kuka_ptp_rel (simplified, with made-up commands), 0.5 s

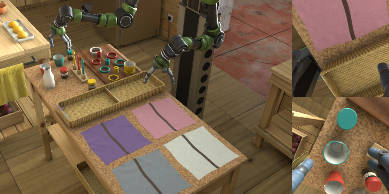R joints 13 23 86 -26 -78 -139, 625 -393 124, 0 0 -100, -57 82 0, 94, tips 0 -56 145, 12 55 147, -12 55 147. L joints 12 -29 139 28 -77 139, 338 222 126, 5 -1 -100, 86 -51 5, 126, tips 0 75 145, 12 -74 147, -12 -74 147. Torso joints 665. Base. Camera 1288 1381 1183, -47 -63 -61, -82 58 3

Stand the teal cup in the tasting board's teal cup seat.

R: PTP_REL {A1 -0.12, A2 0.62, A3 -8.52, A4 -1.19, A5 6.98, A6 3.90}
R: GRIP(94.7)
